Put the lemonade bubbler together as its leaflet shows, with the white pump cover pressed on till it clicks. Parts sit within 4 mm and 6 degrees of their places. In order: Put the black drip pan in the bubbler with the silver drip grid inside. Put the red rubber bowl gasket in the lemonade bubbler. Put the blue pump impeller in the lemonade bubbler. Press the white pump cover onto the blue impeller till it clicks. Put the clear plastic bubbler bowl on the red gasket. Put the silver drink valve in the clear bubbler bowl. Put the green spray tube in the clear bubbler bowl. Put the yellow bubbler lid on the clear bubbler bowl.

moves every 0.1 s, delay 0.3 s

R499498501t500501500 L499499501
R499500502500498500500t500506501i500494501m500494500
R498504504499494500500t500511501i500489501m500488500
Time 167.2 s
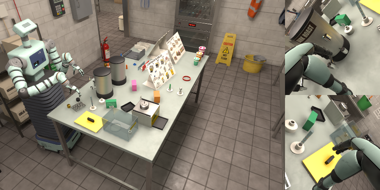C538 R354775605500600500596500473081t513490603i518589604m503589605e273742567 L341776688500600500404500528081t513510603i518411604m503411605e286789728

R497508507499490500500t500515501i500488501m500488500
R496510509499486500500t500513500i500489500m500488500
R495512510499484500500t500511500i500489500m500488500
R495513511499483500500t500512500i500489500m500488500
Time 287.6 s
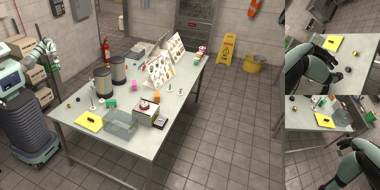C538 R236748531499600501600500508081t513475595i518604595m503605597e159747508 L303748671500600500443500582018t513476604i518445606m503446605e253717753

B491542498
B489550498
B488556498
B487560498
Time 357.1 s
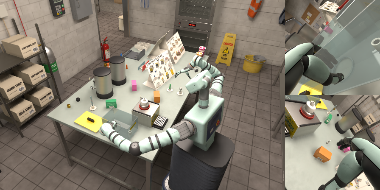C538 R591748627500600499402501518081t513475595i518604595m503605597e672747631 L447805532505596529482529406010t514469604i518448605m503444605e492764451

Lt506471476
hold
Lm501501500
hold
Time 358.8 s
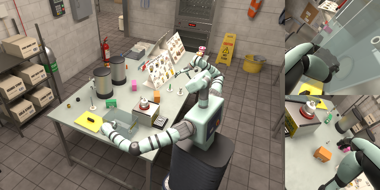C538 R590748627501600499402501518081t513475595i518604595m503605597e672747631 L447802532504596527482528406000t515461599i521453603m505445605e492763450

L501465499
L502472499
L502482499e499493501
Le499497502
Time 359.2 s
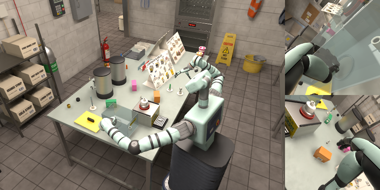C538 R591748627501600499402501518081t513475595i518604595m503605597e672747631 L447789532504596527482528406000t515461599i521453603m505445605e491757449

hold
L501497499502500499500
R501497498 L501495500503500499500
R497491490 L502486500
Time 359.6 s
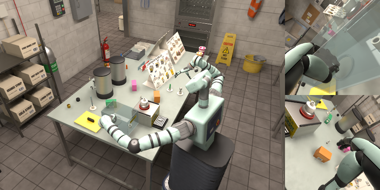C538 R591748627501600499402501518081t513475595i518604595m503605597e672747631 L447787532504596527482528406000t515461599i521453603m505445605e491755449

R492484481 L502476499
R487477471e487465503 L503467499502500498500e500496502
R483471464e478464504 L505460500e498482502
R482469462e467470507 L507454502502500499500e498474501
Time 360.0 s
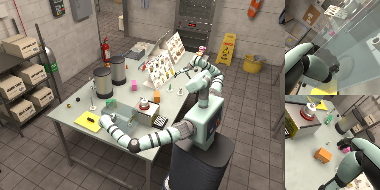C538 R588744623501600500402501518081t513475595i518604595m503605597e671741631 L447782532504596528482529406000t515461599i521453603m505445605e491753449

R483470464e460477508 L511449504e499478502
R487476472e466483506 L516448507
R492484480e475489503 L522450509
R498491489 L529454512502499499500
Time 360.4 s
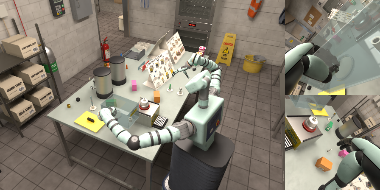C538 R579731606501600500402501518081t513475595i518604595m503605597e658726633 L450761534505596529482529406000t515461599i521453603m505445605e491744449

R501496497 L535460516
L540468519501499500500
L543477521
L545484521502499499500
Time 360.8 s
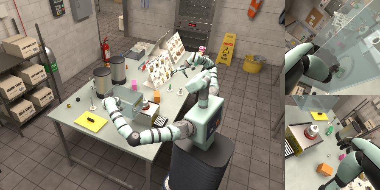C538 R577728602501600500402501518081t513475595i518604595m503605597e652723634 L461745539505596529483529406000t514460599i521453603m505445605e491735449

L547489522
L548492522502499499500
L547493522
L546495522
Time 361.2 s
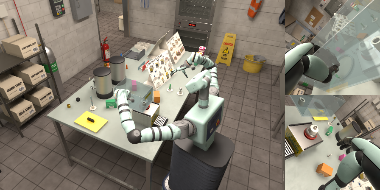C538 R577728602501600499402501518081t513475595i518604595m503605597e652723634 L483739549503596528485528405000t514460599i521453603m505445605e492731450

L545498521502499499500
L539503517
L530507513
L518510508m498500499
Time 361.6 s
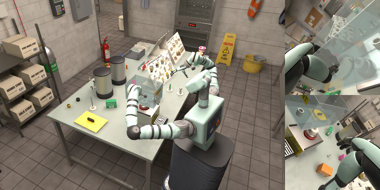C538 R577728602501600499402501518081t513475595i518604595m503605597e652723634 L501738558502596527487528405000t514460599i521453603m505444606e490728456

L509510503502500499500m497500499
L503505499m496501499
Lm497503499
Lm500504500
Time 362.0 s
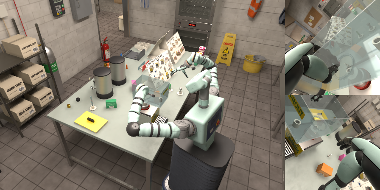C538 R577728602501600499402501518081t513475595i518604595m503605597e652723634 L510744562503596528487528405000t514460598i521453603m503443605e489729459

Lm502505500
hold
hold
L501497499
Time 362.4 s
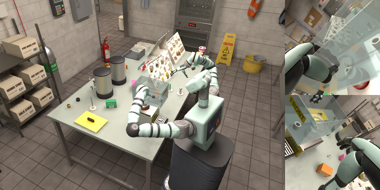C538 R577728602501600499402501518081t513475595i518604595m503605597e652723634 L509744562503596528487528405000t514460598i521453603m501444605e489729459

L501498499
hold
hold
hold
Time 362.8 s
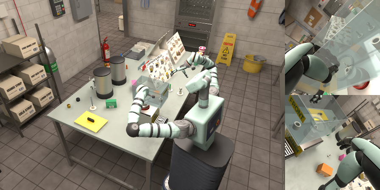C538 R577728602501600499402501518081t513475595i518604595m503605597e652723634 L509744562503596528487528405000t514460598i521453603m503445606e489730459

L501503498
L501511498
L501515499
L501516499
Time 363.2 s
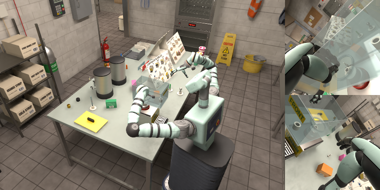C538 R577728602501600499402501518081t513475595i518604595m503605597e652723634 L509747562503596528487528405000t514460598i521453603m503445606e489730459

L501517499
L501518499
L502518499
L501517499
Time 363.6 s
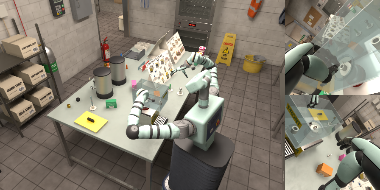C538 R577728602501600499402501518081t513475595i518604595m503605597e652723634 L509756562503596528487528405000t514460598i521453603m503445606e489734458

L501513498
L502509498
L502503499
hold
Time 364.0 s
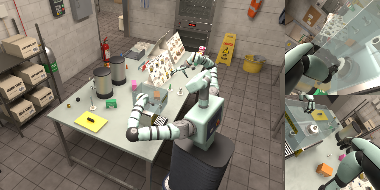C538 R577728602501600499402501518081t513475595i518604595m503605597e652723634 L509764562503596528487528405000t514460598i521453603m503445606e489739457

hold
hold
L501499499
L501501499e501498501
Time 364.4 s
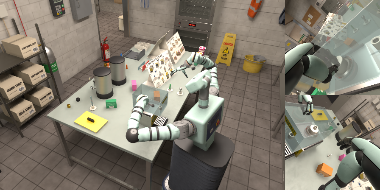C538 R577728602501600499402501518081t513475595i518604595m503605597e652723634 L509765562503596528487528405000t514460598i521453603m503445606e489740457

L502502499e501499502
L502501498e500504501
L502502498
L501502499
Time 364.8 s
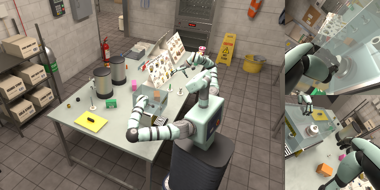C538 R577728602500600499402501518081t513475595i518604595m503605597e652723634 L509767562503596528487528405000t514460598i521453603m503445606e489739457

L501501499
L502502498
L502502499
L501502499
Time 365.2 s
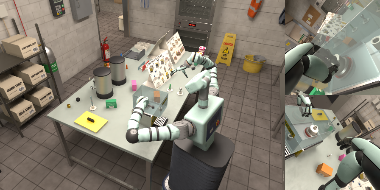C538 R577728602501600499402501518081t513475595i518604595m503605597e651723634 L509769562503596528487528405000t514460598i521453603m503445606e489741457

L501502499
L501501499
L501499499
hold
